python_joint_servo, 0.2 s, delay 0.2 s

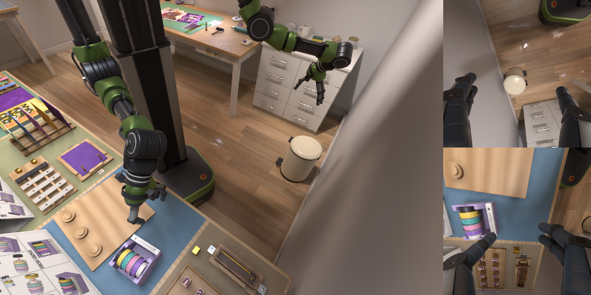R joints 0 8 86 -35 -74 -115, 553 -281 159, 1 1 -100, -48 88 1, 69, tips 0 -44 146, 12 43 146, -12 43 146. L joints 41 33 51 -27 -113 -45, 443 594 168, 0 0 -100, -100 0 0, 126, tips 0 75 145, 12 -74 147, -12 -74 147. Torso joints 843. Base. Camera 882 -278 761, -51 40 -76, 59 81 3
right.servo_j([0.007, 0.140, 1.498, -0.608, -1.299, -2.005])
right.gripper.move(0.069)
right.move_thumb(0.000, -0.044, 0.146)
right.move_index(0.012, 0.043, 0.146)
right.move_middle(-0.012, 0.043, 0.146)
left.servo_j([0.713, 0.568, 0.890, -0.475, -1.980, -0.786])
left.gripper.move(0.126)
left.move_thumb(0.000, 0.075, 0.145)
left.move_index(0.012, -0.074, 0.147)
left.move_middle(-0.012, -0.074, 0.147)
torso.move(0.843)
base.move(0.000, 0.000, 0.000)

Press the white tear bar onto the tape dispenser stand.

right.servo_j([-0.065, 0.104, 1.609, -0.632, -1.408, -1.992])
right.move_index(0.012, 0.042, 0.146)
right.move_middle(-0.012, 0.042, 0.147)
